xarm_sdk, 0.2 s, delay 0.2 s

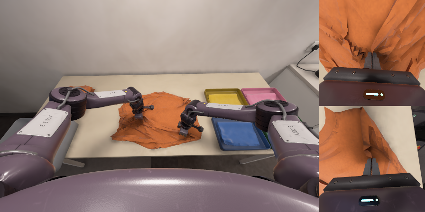R 429 -171 33, 0 0 -100, -93 37 0, 2. L 550 125 45, 12 0 -99, -99 5 -12, 3. Base. Head 0 55. Camera 127 -16 793, 57 1 -82, 0 -100 -1
right.set_servo_cartesian([429.4, -170.6, 33.4, -179.8, 0.1, -111.4])
right.set_gripper_position(19)
left.set_servo_cartesian([550.3, 124.9, 44.8, -173.2, 0.5, -92.7])
left.set_gripper_position(19)
base.move(0.0, 0.0, 0.0)
head.move(0.0, 55.0)

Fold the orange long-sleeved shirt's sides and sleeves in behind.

right.set_servo_cartesian([430.3, -170.6, 30.9, -180.0, 0.1, -111.8])
right.set_gripper_position(42)
left.set_servo_cartesian([554.9, 124.0, 36.9, -172.3, 0.1, -92.0])
left.set_gripper_position(0)
base.move(0.1, 0.0, 0.0)
